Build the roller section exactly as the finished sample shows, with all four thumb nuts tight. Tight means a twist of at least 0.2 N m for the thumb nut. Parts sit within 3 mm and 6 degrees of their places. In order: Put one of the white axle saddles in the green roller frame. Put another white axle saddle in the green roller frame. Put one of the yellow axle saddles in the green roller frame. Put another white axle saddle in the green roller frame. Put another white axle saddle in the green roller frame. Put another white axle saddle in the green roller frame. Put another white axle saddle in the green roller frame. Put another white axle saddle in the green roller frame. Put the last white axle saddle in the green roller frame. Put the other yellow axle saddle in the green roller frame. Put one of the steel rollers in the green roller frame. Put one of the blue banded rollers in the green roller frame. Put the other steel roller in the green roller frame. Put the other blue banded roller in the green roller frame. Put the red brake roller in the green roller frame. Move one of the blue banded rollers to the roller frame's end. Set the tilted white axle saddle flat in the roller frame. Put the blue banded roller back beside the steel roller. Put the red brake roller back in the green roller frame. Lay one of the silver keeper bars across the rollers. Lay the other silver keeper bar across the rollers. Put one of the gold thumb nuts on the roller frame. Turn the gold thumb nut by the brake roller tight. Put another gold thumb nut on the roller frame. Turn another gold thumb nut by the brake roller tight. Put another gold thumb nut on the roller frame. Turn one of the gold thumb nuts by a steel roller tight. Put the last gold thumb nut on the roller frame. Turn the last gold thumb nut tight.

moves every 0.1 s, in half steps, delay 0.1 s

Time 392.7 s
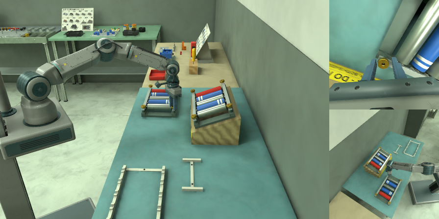C528 R504687608500600500446500584035e420600601

R501500498500378500500
R500498500500378500500e507484486
R500498500500378500500
R500500500500378500500
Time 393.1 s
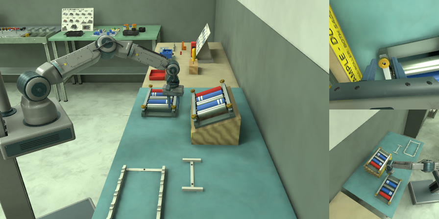C528 R504687607500600500400500510035e422596598

R500500500500380500500
R497500501499380502500
R499498502500378500500e510490485
R500498500500378500500
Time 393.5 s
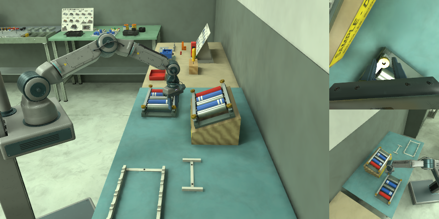C528 R503687608500600500430500428035e424593593

R499500497500380500500
R500500500500380500500
R500500500500378500500
R499500502500378500500
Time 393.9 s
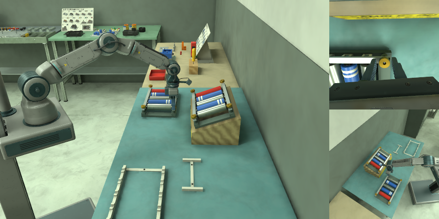C528 R504687607500600500512500401035e426590589

R500500500500380500500
R500500500500380500500e510496480
R500500500500378500500
R501500498500378500500
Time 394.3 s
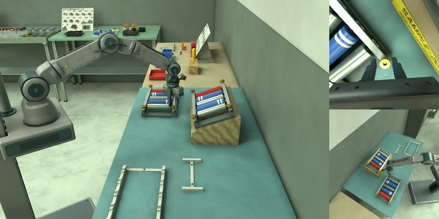C528 R504687607500600500585500448035e428589584

R501498498500378500500
R499500497500380500500
R500500500500380500500
R500500500500388500464
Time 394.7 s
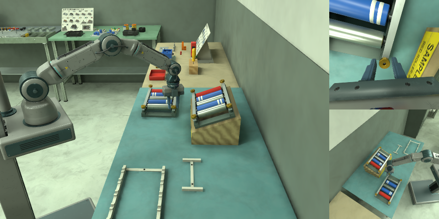C528 R504687607500600500594500534035e431588578

R500500500500428500500
hold
R499500502500496500500
hold
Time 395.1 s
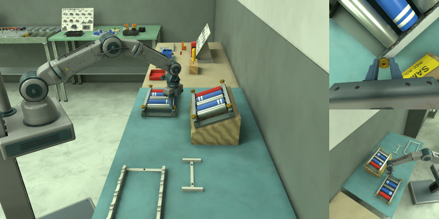C528 R504687607500600500571500571024e433588575

hold
R499500502500550500500
R499498502500600500500e486498529
R500498500500622500500
R498500499500622500500
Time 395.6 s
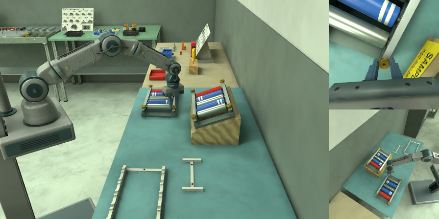C528 R504687608500600500595500531025e431588577

R499500497500622500500
R496500498499624502500
R497500501499622502500
R497500501500622500500
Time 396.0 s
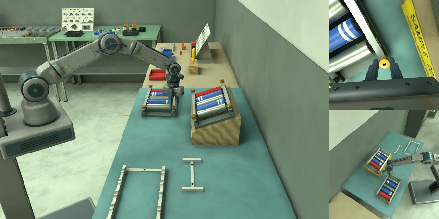C528 R504687607500600500584500445026e429588583

R497502501500622500500
R496502503500622500500
R496500503500624500500e486512529
R496500503500622500500
